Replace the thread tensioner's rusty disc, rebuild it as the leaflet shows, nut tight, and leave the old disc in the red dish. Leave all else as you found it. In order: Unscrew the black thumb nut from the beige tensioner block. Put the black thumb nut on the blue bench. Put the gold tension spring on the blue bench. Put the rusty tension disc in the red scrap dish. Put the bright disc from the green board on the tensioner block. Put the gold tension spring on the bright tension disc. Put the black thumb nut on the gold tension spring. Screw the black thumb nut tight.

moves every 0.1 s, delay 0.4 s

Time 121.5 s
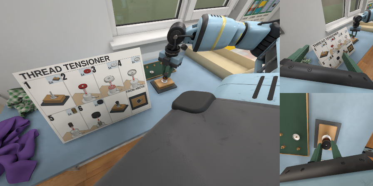C550 R537589359500600500584500445029e607529327 L427525260517529594588538473110e385562162 E458550

R500498500500447500500
R500498500500446501500
R500498500500446501500
R500498500500447500500
R500498500500447500500e501503500
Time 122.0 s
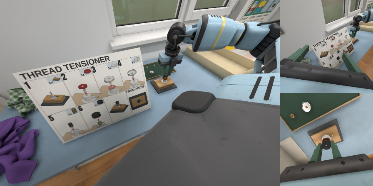C550 R537589359500600500591500541029e607529327 L427525260517529594588539473110e385562162 E458550

R500498500499446500500
R500498500499446500500
R500498500499447501500
R500498500499447501500
R500498500499446500500
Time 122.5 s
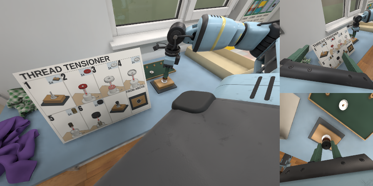C550 R537589359500600500514500599029e607530327 L427525260517529594588539473110e385562162 E458550

R500498500500446500500
R500498500500447500500
R500498500499447500500e501502500
R500498500499446500500
R500498500500447500500
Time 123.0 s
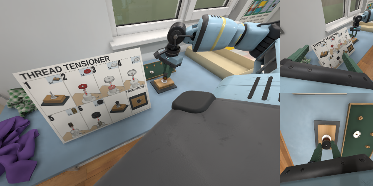C550 R537589360500600500423500564029e607530327 L427525260517529594588539473110e385562162 E458550

R500498500500446500500
R500498500499446500500
R500498500499450500500
R501498500500466500500
R501498500500484500514
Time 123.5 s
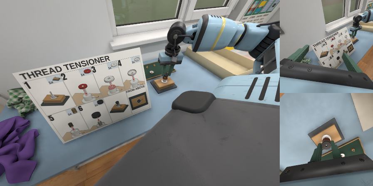C550 R537588360500600500405500470029e607530327 L427525260517529594588538473110e385562162 E458550

R501498500500494500510
R500500499500501500500
R500501499500522500500
R500501500500543500500
R500500500500552500500e501503500
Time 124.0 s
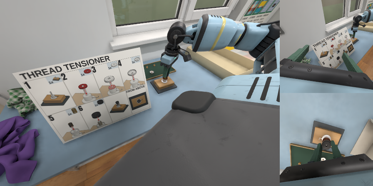C550 R537588360500600500441500420043e607530327 L427525260517529594588539473110e385562162 E458550

R500500500500554500500
R500501500501555500500
R500500500501554499500
R500500500500554500500
R500500500500554500500
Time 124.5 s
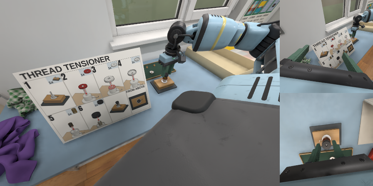C550 R537588360500600500402500479039e607531327 L427525260517529594588539473110e385562162 E458550

R500500500500554500500
R500500500501554500500
R500500500501554500500e500501500
R500500500500554500500
R500500500500554500500
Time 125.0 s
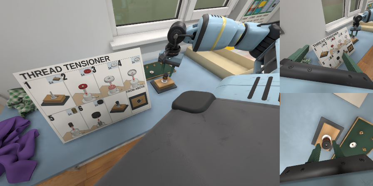C550 R537588360500600500424500564039e607530327 L427525260517529594588539473110e385562162 E458550

R500500500500554499500e501501500
R500500500500554499500
R500500500500554500500
R500499500501554500500
R500500500501554499500
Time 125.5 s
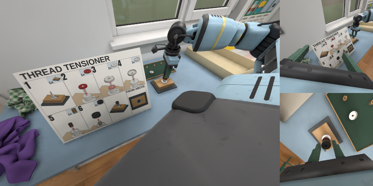C550 R537588360500600500515500599039e607530327 L427525260517529594588539473110e385562162 E458550

R500500500501555499500
R500500500500554500500
R500500500500554500500
R500500500500554500500e501503500
R500500500501554500500
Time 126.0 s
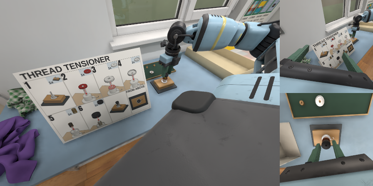C550 R537588360500600500592500539039e607529327 L427525260517529594588539473110e385562162 E458550

R500501500501554499500
R500500500500554499500
R500499500500554500500
R500500500500554500500
R500500500500551500485
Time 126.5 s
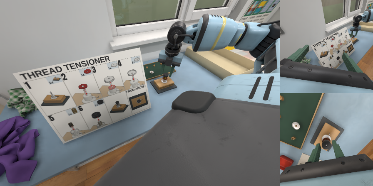C550 R537588360500600500582500443039e607530327 L427526260517529594588539473110e385562162 E458550

R500500500500532500500
R500500500500512500500
hold
hold
hold
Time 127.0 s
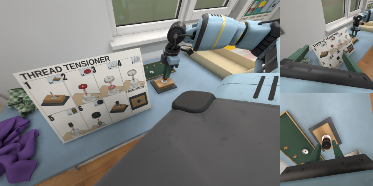C550 R537588360500600500500500400029e607529327 L427526260517529594588539473110e385562162 E458550

hold
hold
R500501500
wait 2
R500501500500478500500
R500501500500455500500e499503501
R500501500500447500500
R500501500500446500500
R500501500500446500500
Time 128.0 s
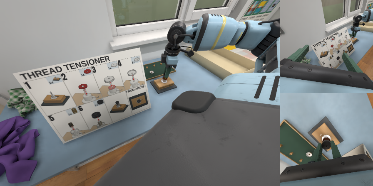C550 R537588360500600500500500400028e607529327 L427526260517529594588539473110e385562162 E458550

R500501500499446500500
R500501500499447500500
R500501500499447500500
R500501500499446500500e502505500
R500501500499446500500
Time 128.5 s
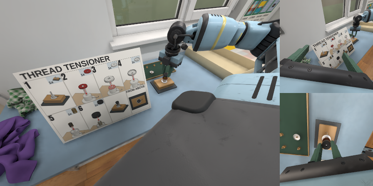C549 R537588360500600500584500445028e607529327 L427525260517529594588538473110e385562162 E458550

R500501500499446500500
R500501500499447501500
R500501500499447501500
R500501500499447500500
R500501500500446500500
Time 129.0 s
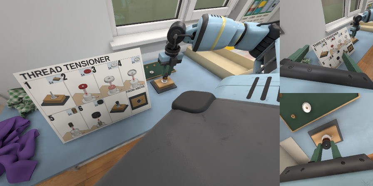C550 R537588360500600500591500541028e607530328 L427525260517529594588539473110e385562162 E458550

R500501500499446501500
R501501500499447500500
R501500500499447500500
R501500500499447500500
R500500500499446500500e500504501
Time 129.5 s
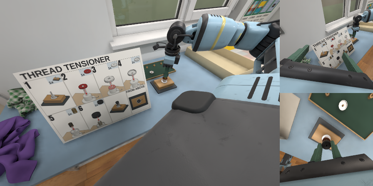C549 R537588360500600500514500599028e607530327 L427525260517529594588539473110e385562162 E458550

R500500501499446500500
R500500501499447500500
R501500501500447500500
R501500501500446500500
R500500501499446500500
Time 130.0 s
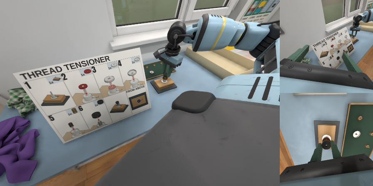C550 R537588360500600500424500565028e607531328 L427525260517529594588538473110e385562162 E458550

R500500501499447500500
R500500501500447500500
R500500501500449500500
R500500501500466500500
R500500501500484500514
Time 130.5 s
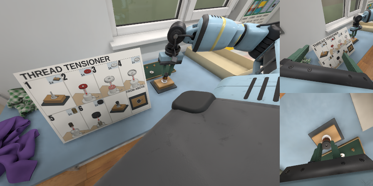C549 R537588360500600500404500470028e607531328 L427526260517529594588539473110e385562162 E458550

R500500501500494501511
R500500501500501500500
R500500500500522500500
R500500499500543500500
R500500499500552500500e501504500
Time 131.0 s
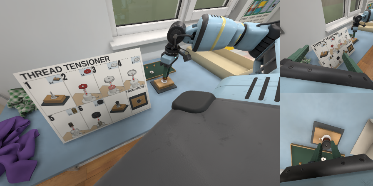C549 R537588360500600500440500420036e607531327 L427526260517529594588539473110e385562162 E458550

R500500500500554500500
R500501500501555499500
R500500500501554499500
R500500500500554500500
R500500500500554500500
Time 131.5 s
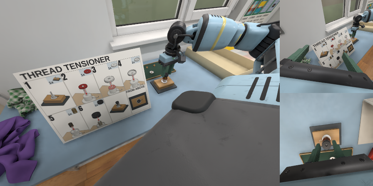C550 R537588360500600500405500469039e607531327 L427525260517529594588539473110e385562162 E458550

R500500500501554500500
R500500500501554500500
R500500500500554500500
R500500500500554500500
R500500500501554500500e500502500
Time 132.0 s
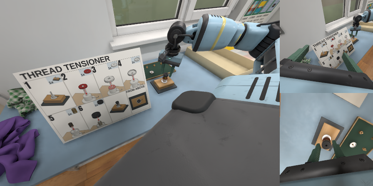C550 R537588360500600500424500565039e607530327 L427525260517529594588539473110e385562162 E458550

R500500500501554499500
R500501500500554499500
R499500500500554500500
R500500500501554500500
R500500500501554500500e501503500
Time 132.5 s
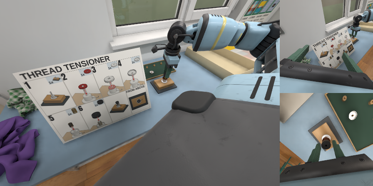C550 R537588360500600500515500599039e607530327 L427525260517529594588538473110e385562162 E458550

R500500500500554500500
R500501500500554500500
R500500500500554499500
R500500500500554499500
R500500500501554500500
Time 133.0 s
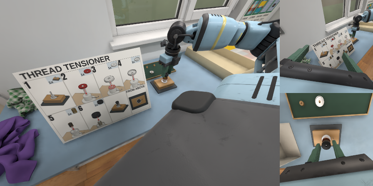C550 R537588360500600500592500539039e607530327 L427525260517529594588538473110e385562162 E458550

R500500500501554500500
R500500500500554500500e501503500
R500500500500554500500
R500501500500554499500
R500500500500550499484
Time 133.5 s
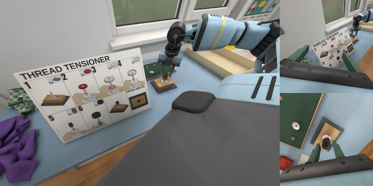C550 R537588360500600500582500442039e607529327 L427525260517529594588538473110e385562162 E458550

R500500500500532500500
R500500500500513500500
hold
hold
hold
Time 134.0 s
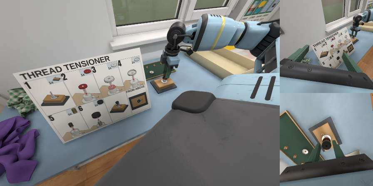C550 R537588360500600500501500400033e607529327 L427526260517529594588539473110e385562162 E458550

hold
R500500500500477500500
R500500500500455500500
R500500500500447501500
R500500500500447501500
R500500500499446500500
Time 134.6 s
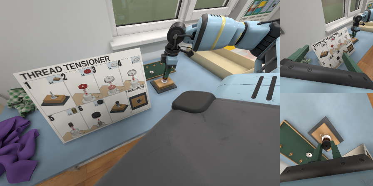C550 R537588360500600500508500400028e607529327 L427526260517529594588539473110e385562162 E458550

R500500500499446500500e499502501
R500500500500446500500
R500500500500446500500
R500500500499447500500
R500500500499447500500
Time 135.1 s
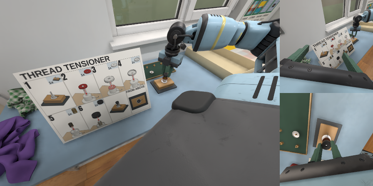C549 R537588360500600500589500454028e607529327 L427525260517529594588539473110e385562162 E458550

R500500500499446500500
R500500500499446501500
R500500500499446501500
R500499500499447500500e502505500
R500499500499446500500
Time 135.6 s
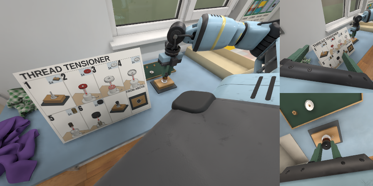C550 R537588360500600500587499550028e607529327 L427525260517529594588539473110e385562162 E458550

R500499500499446501500
R500499500499447501500
R500499500499447500500
R500499500499446500500
R500499500499446500500
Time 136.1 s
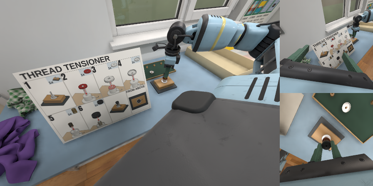C550 R537588360500600500503500600028e607530327 L427525260517529594588538473110e385562162 E458550

R500499500499447500500
R500499500499447500500
R500499500499446500500
R500499500499446500500
R500499500499446500500
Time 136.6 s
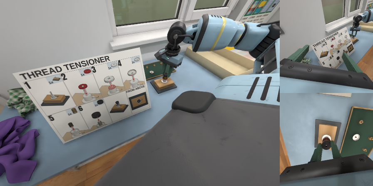C550 R537588360500600500418500557028e607530327 L427525260517529594588539473110e385562162 E458550

R500499500499446500500e501502500
R500499500500446500500
R500499500500450500500
R500499500499466500500
R500499500499484500515
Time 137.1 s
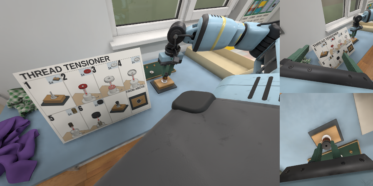C550 R537588360500600500408500460028e607530327 L427525260517529594588539473110e385562162 E458550

R500499500500494500511
R500500500500501500500
R500501500500522500500
R500500500500543500500
R500500500500553500500
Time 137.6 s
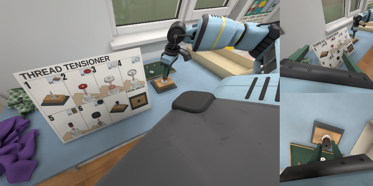C550 R537588360500600500441500419039e607530327 L427525260517529594588539473110e385562162 E458550

R500500500500554500500
R500500500501554500500e501503500
R500500500501554500500
R501501500500554500500
R500500500500554500500
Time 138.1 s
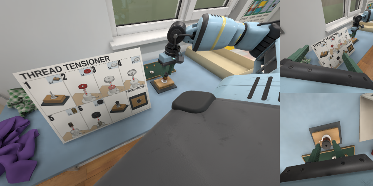C550 R537588360500600500402500479039e607530327 L427525260517529594588539473110e385562162 E458550

R500500500500554500500
R500500500500554500500
R500500500500554499500
R500500500500554499500e501502500
R500500500501554500500
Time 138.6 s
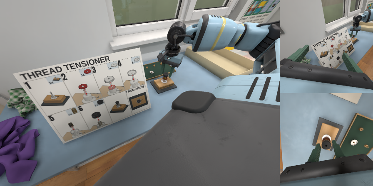C550 R537588360500600500430500572039e607530327 L427526260517529594588539473110e385562162 E458550

R500500500501554500500
R500499500501554500500
R500500500500554499500
R500500500500554500500
R500500500500554500500
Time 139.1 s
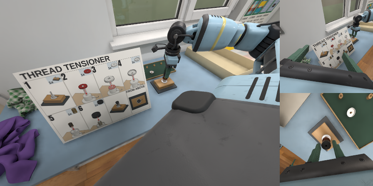C550 R537588360500600500524500597039e607530327 L427525260517529594588538473110e385562162 E458550

R500500500500554500500
R500500500501554499500
R500500500501554499500e499502501
R500500500500554500500
R500501500500554500500
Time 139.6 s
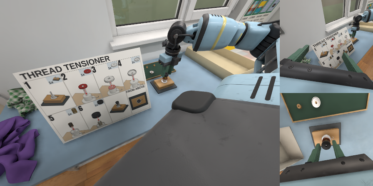C550 R537588360500600500595501530039e607529327 L427525260517529594588539473110e385562162 E458550

R500500500500554500500
R500499499500554499500
R500500500500554499500
R500500500501554500500
R500500500501550500484
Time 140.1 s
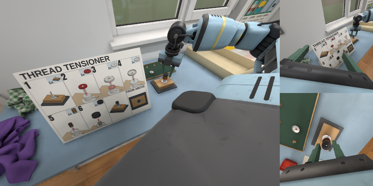C550 R537588360500600500576500435039e607529327 L427525260517529594588538473110e385562162 E458550

R500500500500532500500
R500500500500512500500
hold
hold
hold
